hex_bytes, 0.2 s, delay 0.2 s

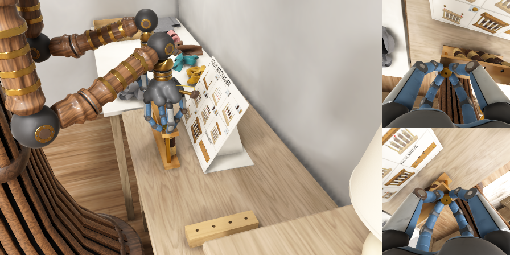R -95 656 980, 0 100 0, -94 0 -33, 26, tips 0 -23 180, 23 -1 179, 1 23 179, -22 0 179. L -165 656 1229, 0 100 0, 95 0 -32, 25, tips 0 22 179, 23 -1 180, 0 -23 180, -22 1 179. Base. Camera 836, -1 56 83, 100 2 0

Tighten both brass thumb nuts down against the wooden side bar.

80880A7FA7FE800CA0F418008147F17E87FA7E97FC7E07E482D7F77F07FE7F78028057FFC37F3D8007E97FE7DE7FB7FB8098247F681D7FC7FC800800800
